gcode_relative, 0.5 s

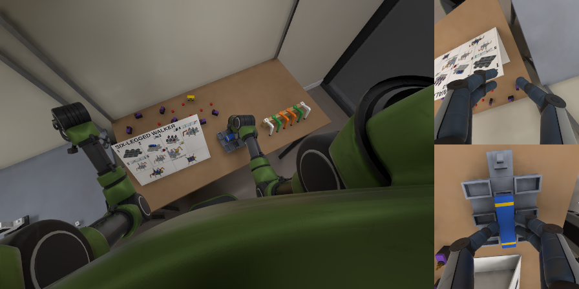R 476 -250 80, -6 1 -100, -99 -14 6, 23, tips 0 -20 145, 12 20 146, -12 20 146. L 511 360 325, -2 -4 -100, 40 92 -5, 31, tips 0 25 146, 12 -24 147, -12 -24 147. Base. Camera 88 -18 1006, 36 -12 -93, -32 -95 0

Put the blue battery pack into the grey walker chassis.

T1 G91 G1 X-0.7 Y0.7 Z-9.7 A-0.6 B-0.3 C0.0 S7.7
T2 G91 G1 X0.0 Y0.0 Z0.0 A0.0 B0.0 C0.0 S31.3
